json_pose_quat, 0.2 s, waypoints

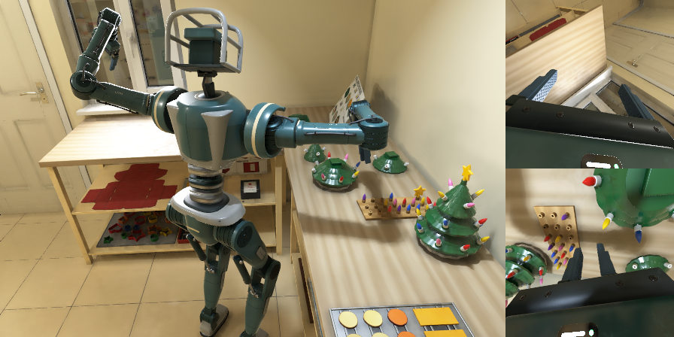R 412 -450 160, -4 -23 -97, 70 69 -19, 26. L 83 632 538, 5 64 -77, -2 77 64, 110. Base. Camera -808 -734 835, 71 49 -51, 54 -84 -5
{"right": {"position": [0.412, -0.450, 0.160], "rotation": [0.024, 0.376, 0.919, -0.115], "gripper": 0.026}, "left": {"position": [0.083, 0.632, 0.538], "rotation": [0.026, -0.002, 0.940, 0.341], "gripper": 0.110}, "base": [0.000, 0.000, 0.000]}

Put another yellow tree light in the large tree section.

{"right": {"position": [0.385, -0.492, 0.144], "rotation": [0.040, 0.391, 0.915, -0.090]}}
